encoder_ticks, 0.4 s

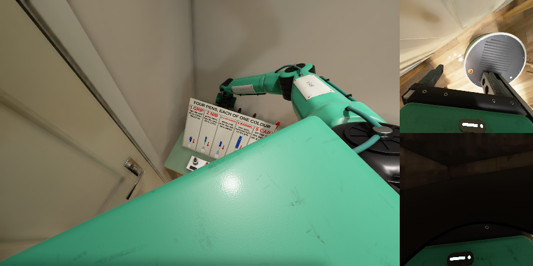R joints 59 40 -103 53 -96 48 -113, 628 -451 846, 5 -6 -100, -74 -67 1, 26. L joints -36 24 -20 94 8 -53 25, 130 289 706, 0 0 -100, 0 -100 0, 110. Torso joints 903. Base. Head -26 60. Camera 113 -30 1677, 45 -22 -87, -43 -90 0
2718,2507,877,2652,955,2591,763,26,1641,2320,1826,3121,2141,1449,2331,110,903,0,0,2048,1755,2733

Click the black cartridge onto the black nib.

2718,2507,878,2650,957,2591,761,0,1641,2320,1826,3121,2141,1449,2331,110,903,0,0,2048,1755,2732
